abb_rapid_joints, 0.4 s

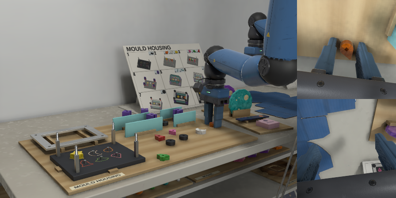R joints 8 11 103 0 -114 -8, 485 -272 141, 0 0 -100, 0 100 0, 94. L joints -22 -2 97 0 -96 -76, 399 84 23, 0 0 -100, 99 -14 0, 36. Torso joints 793. Base. Camera -318 960 345, 76 -62 -21, -63 -77 1
T_ROB_R: MoveAbsJ [7.9,10.8,103.5,0.0,-114.3,-7.9], vmax, fine, tool0;
T_ROB_R: g_MoveTo 94.0;
T_ROB_L: MoveAbsJ [-22.4,-1.8,97.2,0.1,-95.6,-75.8], vmax, fine, tool0;
T_ROB_L: g_MoveTo 35.5;
Set_torso [793.0];
Set_base [0.0,0.0,0.0];

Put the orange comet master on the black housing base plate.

T_ROB_L: g_MoveTo 0.0;
Set_base [0.0,-0.1,0.0];
